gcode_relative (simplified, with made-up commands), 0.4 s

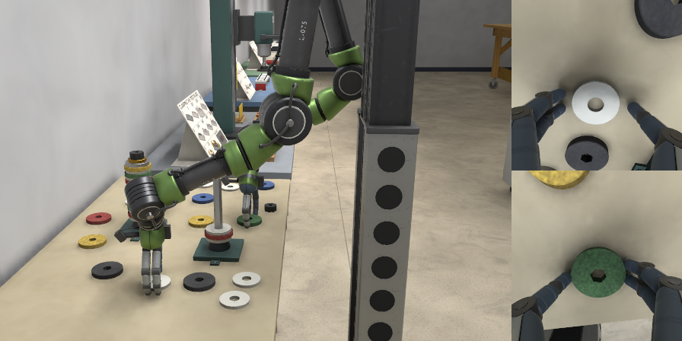R 245 -165 16, -1 0 -100, -6 -100 0, 72, tips 0 -43 145, 12 46 146, -12 45 146. L 429 230 16, 0 1 -100, 13 -99 -1, 86, tips 0 52 145, 12 -51 147, -12 -51 147. Base. Camera 82 1358 631, 9 -95 -29, -100 -9 -1

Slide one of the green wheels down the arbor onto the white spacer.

T1 G91 G1 X0.1 Y0.5 Z10.4 A0.0 B0.0 C0.0 S54.7
T1 M100 (thumb) 0.0 8.3 -0.4
T1 M100 (index) 0.0 -5.0 0.1
T1 M100 (middle) 0.0 -5.3 0.2
T2 G91 G1 X0.0 Y0.0 Z0.0 A0.0 B0.0 C0.0 S86.8
T2 M100 (index) 0.0 -1.3 -0.2
T2 M100 (middle) 0.0 0.5 -1.2
